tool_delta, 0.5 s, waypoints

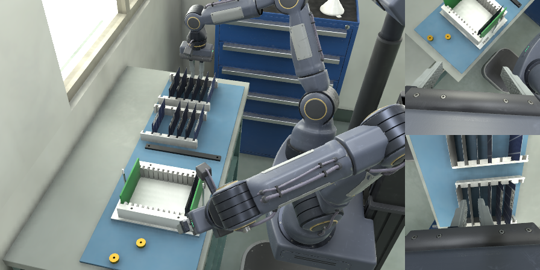R -16 895 1286, 0 100 -1, -97 0 22, 20. L 11 786 568, -23 85 48, 90 0 43, 110. Base. Camera 1058, 0 68 73, 100 0 0

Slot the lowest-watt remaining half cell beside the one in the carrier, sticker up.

R408520532500499500500 L500500500 B500500500
